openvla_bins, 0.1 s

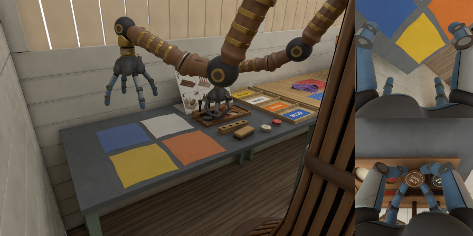R 248 -21 1449, 1 90 43, -97 -10 24, 50, tips 0 -34 179, 36 0 179, 1 36 179, -35 0 179. L -196 -91 1010, 2 91 42, 86 -23 46, 195, tips 0 110 179, 110 0 179, 0 -110 179, -110 0 179. Base. Camera 640, -1 -91 -42

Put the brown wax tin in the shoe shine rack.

128 125 126 128 128 128 68 128 127 128 130 128 128 128 129 128 126 128 128 128 128 128 128 128 128 255 128 128 128 128 128 128 128 128 128 128 128 128 128 128 128
